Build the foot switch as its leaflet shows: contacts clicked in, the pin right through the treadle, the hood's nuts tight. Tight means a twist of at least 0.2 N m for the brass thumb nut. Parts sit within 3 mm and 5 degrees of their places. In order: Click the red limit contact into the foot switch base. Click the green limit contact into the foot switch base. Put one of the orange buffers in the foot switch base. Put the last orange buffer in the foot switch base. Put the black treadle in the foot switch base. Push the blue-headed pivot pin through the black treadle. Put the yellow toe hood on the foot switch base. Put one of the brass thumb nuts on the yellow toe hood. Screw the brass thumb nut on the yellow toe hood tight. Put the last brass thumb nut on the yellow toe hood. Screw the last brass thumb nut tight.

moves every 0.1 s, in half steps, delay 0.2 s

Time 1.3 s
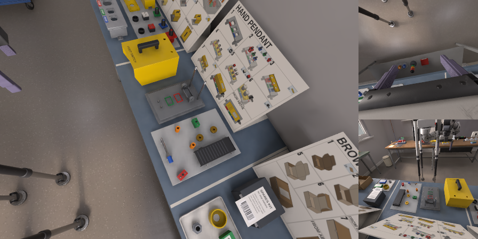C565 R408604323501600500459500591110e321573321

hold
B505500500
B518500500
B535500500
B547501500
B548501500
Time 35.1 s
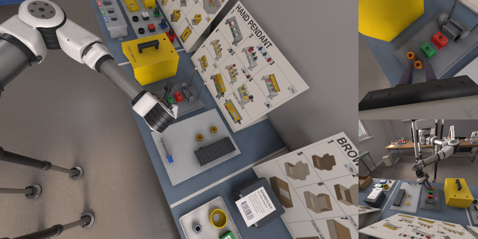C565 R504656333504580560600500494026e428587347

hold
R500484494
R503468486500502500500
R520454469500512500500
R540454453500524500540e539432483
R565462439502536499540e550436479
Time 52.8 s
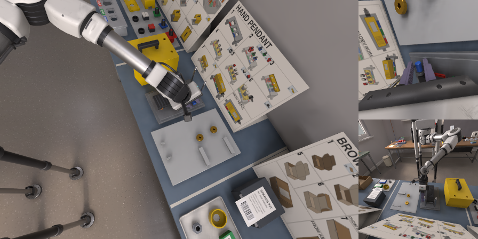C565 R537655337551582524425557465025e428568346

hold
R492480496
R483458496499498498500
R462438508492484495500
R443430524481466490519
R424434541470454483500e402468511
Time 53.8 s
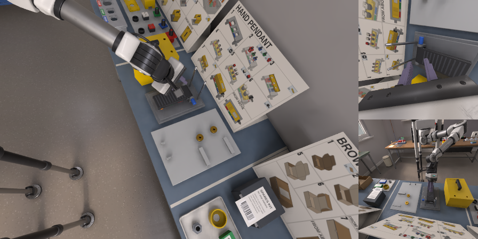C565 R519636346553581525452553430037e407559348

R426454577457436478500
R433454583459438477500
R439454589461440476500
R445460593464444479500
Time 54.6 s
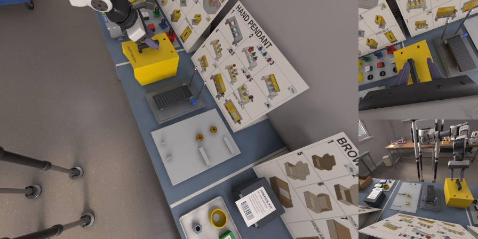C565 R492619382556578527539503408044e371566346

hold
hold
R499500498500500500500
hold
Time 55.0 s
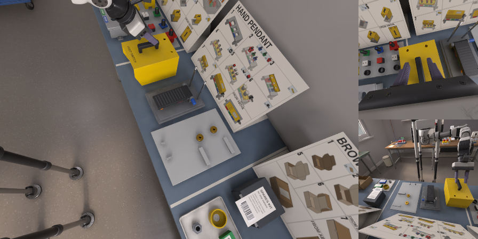C565 R492621385556578527543500410044e371568346

R500500500
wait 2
R506514504
R509526507503498501500
R511534507
R510530505
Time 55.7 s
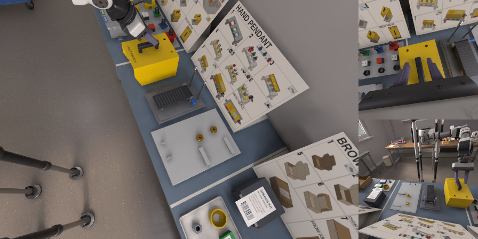C565 R493623385556578527543500410044e372568347

R508524505
R506518504500500500460
R503510501500500500460
R500504500500500500460
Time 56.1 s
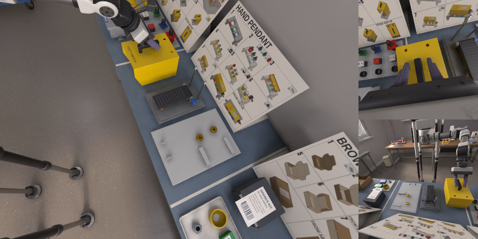C565 R495629387555578528544501410044e375571348

R500502500500500500461
hold
hold
hold
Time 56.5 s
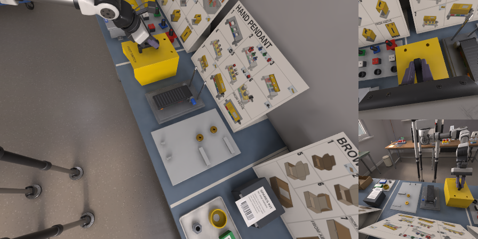C565 R495629386555578528544501410018e375572348

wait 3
R500482500
R502458499
R504420499
R505394492
R509382484
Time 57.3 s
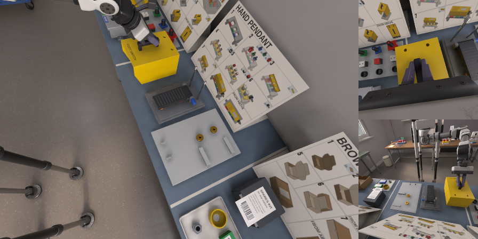C565 R495622386555579528544501410018e375568347

R519386476
R529396463
R537404452
R548420439e539476500
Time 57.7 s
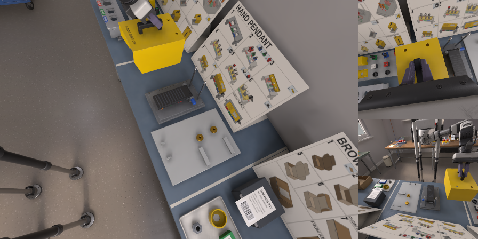C565 R498600382555579528544501410018e378557345

R559434429499502498500e551484504
R564456420e557496509
R567468417e563498508
R568486415e566496505
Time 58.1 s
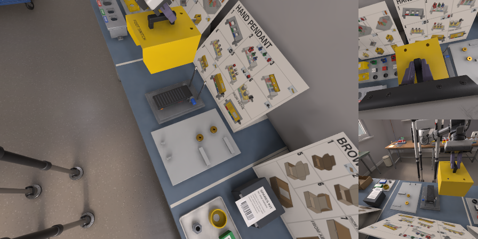C565 R510586368555579527544500410018e388552346

R565502418e569506506
R552530434e557528511
R536556452e541540512
R518574474
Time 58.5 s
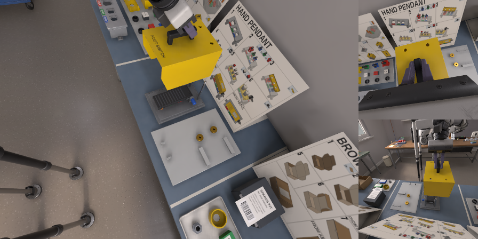C565 R523587351556578527544500410018e401554347

R508580486
R502582495
R499580498
R497564499
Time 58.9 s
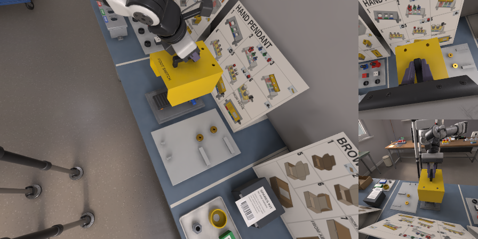C565 R526604347556578527543500410018e404562349

R496546500
R497522499
R498510501
hold
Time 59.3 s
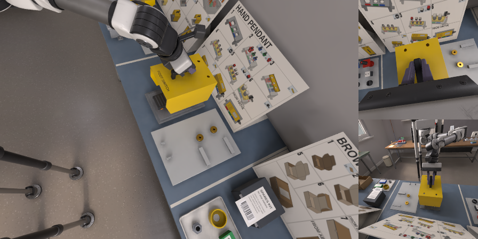C565 R526615347556579527543500410018e404568351

hold
hold
hold
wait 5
R497502499502498499500
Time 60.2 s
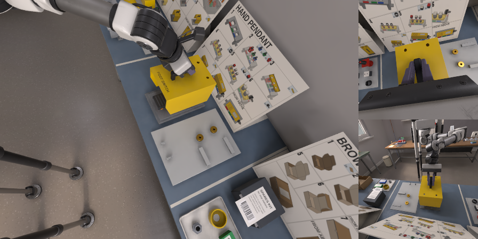C565 R526616347556579527543500410018e404568351

R497508499
R499514498
R500516500
R498514501
R497512499
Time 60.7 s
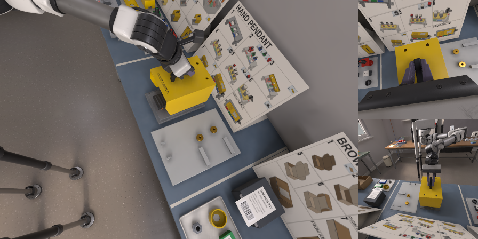C565 R526618347556578528544501410018e405569351

R499510498
R499510498
R500510500
R498510501
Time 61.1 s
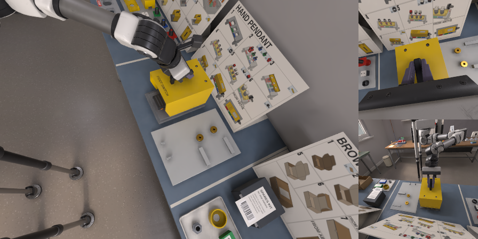C565 R526622347556578528544501410018e405571351

R498508501
R497508499
R497506499
R497506499
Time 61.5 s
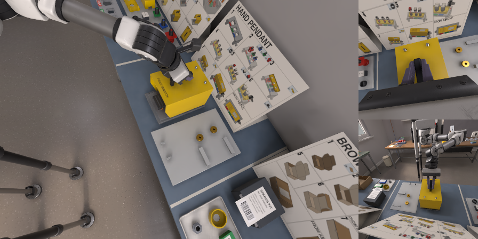C565 R526624347556578528544501410018e405572351

hold
hold
R500496500
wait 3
R500500500500500500512
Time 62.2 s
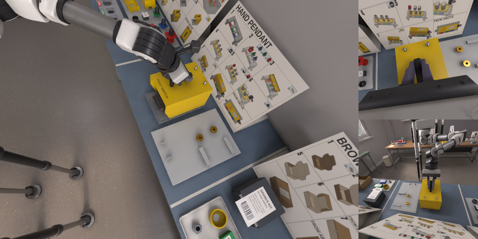C565 R526625347556578528544501410018e405573351

hold
hold
hold
hold
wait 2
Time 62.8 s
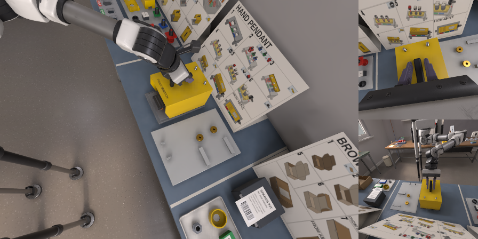C565 R526625347556578528544501410030e405573351

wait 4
R500502500
hold
hold
hold
R494482496
R488464490498498501500
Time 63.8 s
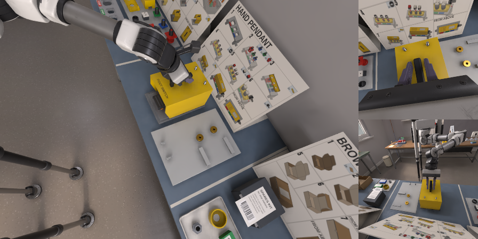C565 R526626347556578528544501410030e405573351

R488440473489488504500
R493430453478476508516
R516448428468466512500
R537484409464460513500
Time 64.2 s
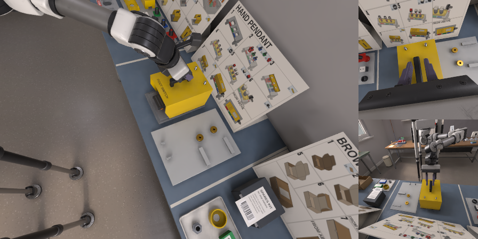C565 R524615342551582526552495414030e406567350

R548520405463454516500
R548544412466450517500
R543564420467448521500
R539576428470448522500
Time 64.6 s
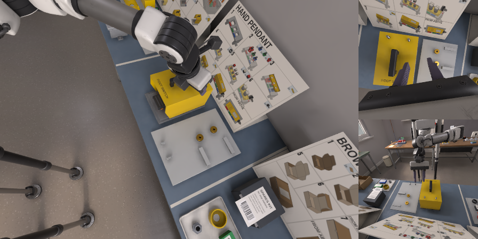C565 R532617324534592518577483438046e427565346

R533586434472448523500
R531590439476448522500
R528592445480452520500
R525590452484458519500
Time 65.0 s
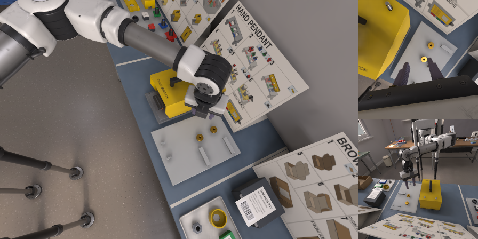C565 R539634309513599507596489474046e446574338

R515574467490470514500
R508552482495482508500
R504526494497492503500
R502510499
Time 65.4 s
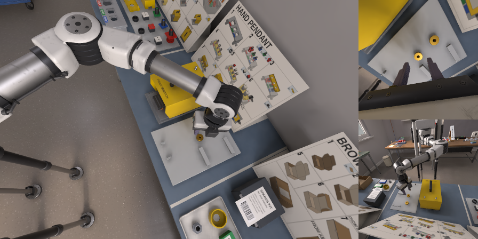C565 R542650302501600501600499498046e456582332

R500500500500500500500
hold
hold
hold
R499518503502500499500
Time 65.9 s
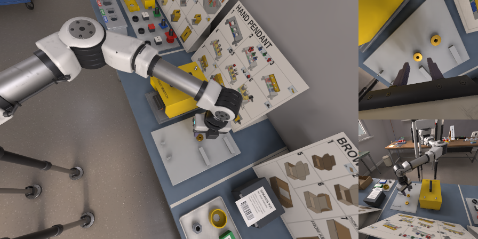C565 R542651302501600501600499499046e457583331

R497536503503500501500
R498544501
R500540500
R500532500
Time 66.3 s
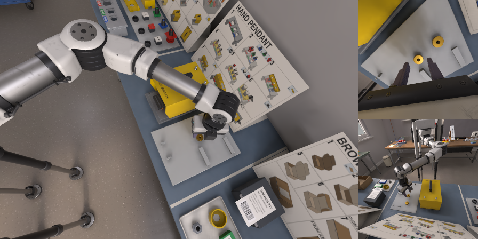C565 R542656302500600502600500499046e457584331

R500522500502498499460
R502512499500498500460
R500506500500500500460
hold
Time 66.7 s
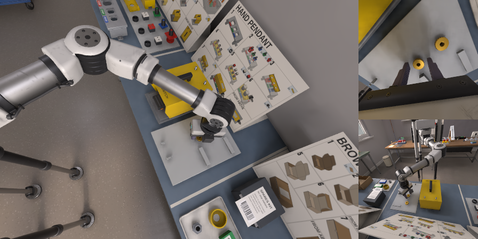C565 R542662302500600502600500500046e457588331

R500500500500500500460
R500500500500500500471
hold
hold
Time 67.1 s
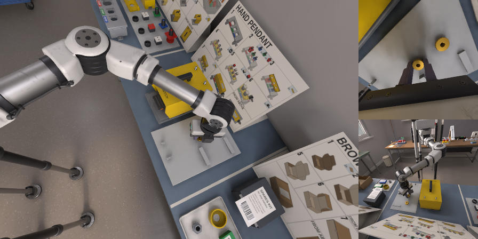C565 R542662302500600502600500499027e457588331

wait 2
R500478500500498500500
R499454503500494500500
R500424517500484500500
R498406535500472500500
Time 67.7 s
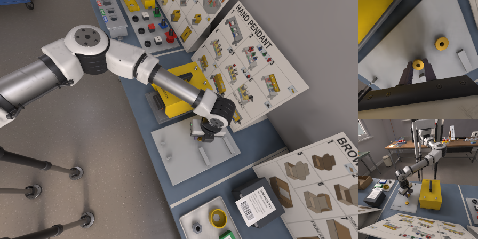C565 R542658302500600502600500501027e457586331

R499396549499460498500
R499398560499454498500
R499402566498450501500
R497408572498446501500
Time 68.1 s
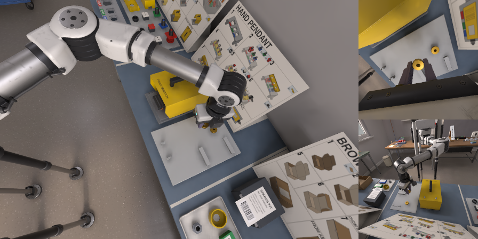C565 R542638312501600502596499527027e454575333

R497418582499446498500e487468505
R498432592499450498500
R498460603500454500500
R498484603500458500500
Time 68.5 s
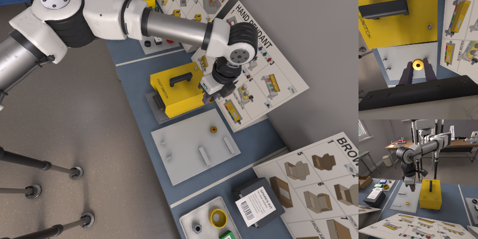C565 R542621329501600501579499561027e451568334

R498512575500470500500
R501526542500482500500
R502524516502492499500
R500512506
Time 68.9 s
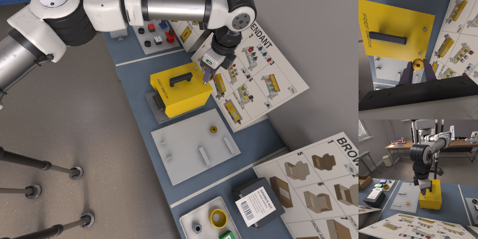C565 R541621344500600500564499577027e451569334

hold
R500502500
R500502500
hold
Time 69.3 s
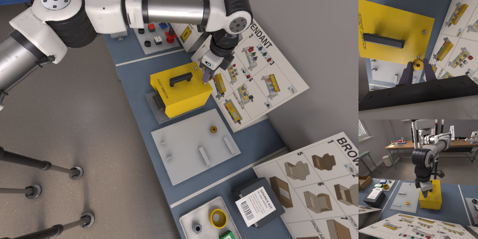C565 R542623345501600501563499578027e451570334

hold
R501508502498498501500
R499518503499498503500
R499522503
R500518500
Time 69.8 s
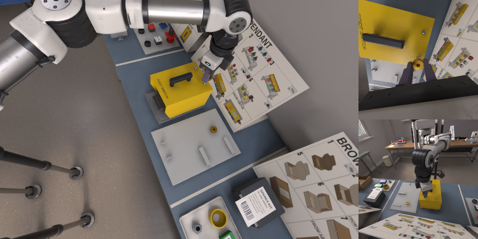C565 R541624346500600501562499579027e451571334

R502514499
R500514500
R500514500
R500512500
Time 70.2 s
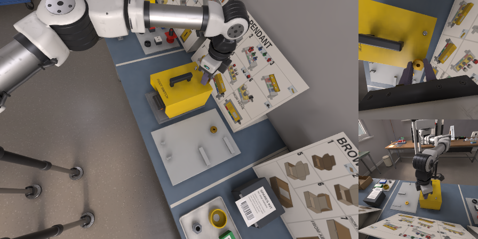C565 R541628346500600501562500579027e452572334

hold
hold
hold
hold
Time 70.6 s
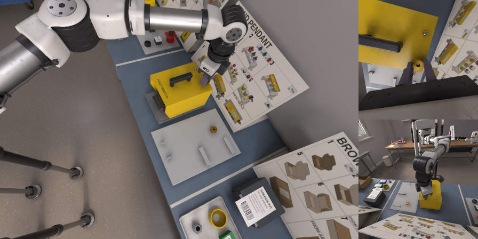C565 R541629346500600501562500579027e452573334

R500502500500548500500
R500502500500596500500
R500502500500620500500
R500502500500622500500
R500502500500622500500
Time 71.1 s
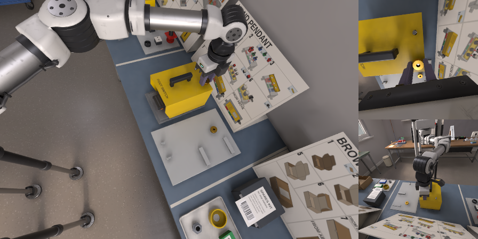C565 R541629346500600501594500535027e452573334

R500502500500620500500
R500502500500620500500
R500502500502620499500
R500502500502622499500
